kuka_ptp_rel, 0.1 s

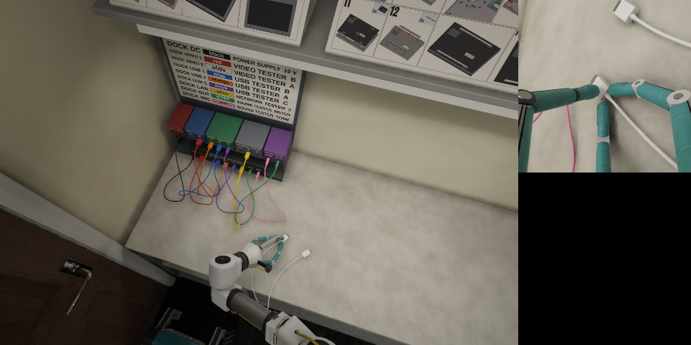R joints 62 47 -113 109 5 -86 -53, 595 -296 13, 65 -44 -61, -51 35 -79, 13, tips 0 -14 199, 12 5 199, -12 5 199. Torso joints 470. Base. Camera 300 -313 1097, 44 15 -88, 34 -94 1

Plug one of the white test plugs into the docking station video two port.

PTP_REL {A1 -0.01, A2 -0.01, A3 0.00, A4 -0.06, A5 0.00, A6 0.05, A7 0.00}
GRIP(6.2)
SET_thumb({thumb_x 0.0, thumb_y 2.1, thumb_z -0.4})
SET_index({index_x -1.5, index_y -1.0, index_z -0.3})
SET_middle({middle_x 1.6, middle_y -1.0, middle_z -0.3})
